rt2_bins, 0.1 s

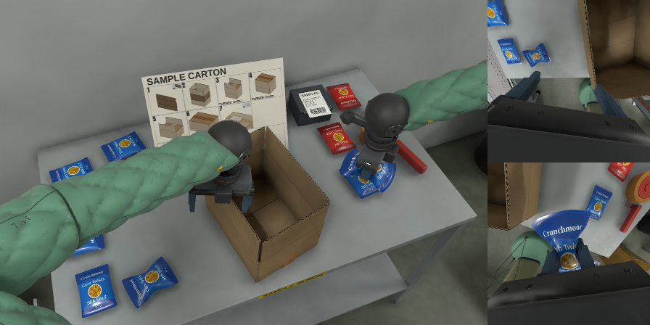R 686 -141 276, 5 -11 -99, 60 -79 11, 30. L 717 230 291, 2 12 -99, -33 -94 -12, 104. Base. Camera 240 385 1110, 55 -25 -80, -39 -92 2

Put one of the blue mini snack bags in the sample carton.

0 132 143 132 127 126 118 187 130 140 124 127 129 116 14 128 128 128
